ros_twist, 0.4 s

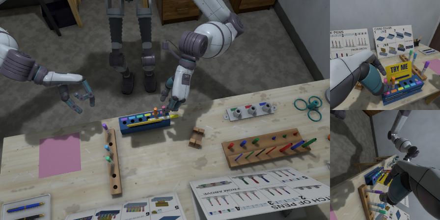R 725 -90 185, 60 37 -71, -52 85 1, 16, tips 21 32 153, 23 84 155, 9 54 93. L 704 213 155, 14 -48 -87, -98 -18 -7, 16, tips 21 -32 153, 23 -83 155, 9 -55 94. Base. Camera 1138 203 987, -44 1 -90, 1 100 1

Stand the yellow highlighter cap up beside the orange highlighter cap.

right_twist: {linear: {x: 0.000, y: 0.000, z: 0.000}, angular: {x: 0.00, y: 0.00, z: 0.00}}
right_gripper: {position: 0.017}
right_thumb: {thumb_x: 0.000, thumb_y: 0.000, thumb_z: 0.000}
right_index: {index_x: 0.000, index_y: 0.000, index_z: 0.000}
right_middle: {middle_x: 0.000, middle_y: 0.000, middle_z: 0.000}
left_twist: {linear: {x: -0.046, y: 0.121, z: -0.035}, angular: {x: -0.11, y: -0.65, z: -0.08}}
left_gripper: {position: 0.016}
left_thumb: {thumb_x: 0.000, thumb_y: 0.000, thumb_z: 0.000}
left_index: {index_x: 0.000, index_y: 0.000, index_z: 0.000}
left_middle: {middle_x: 0.000, middle_y: 0.000, middle_z: 0.000}
cmd_vel: {linear: {x: 0.000, y: 0.000}, angular: {z: 0.000}}
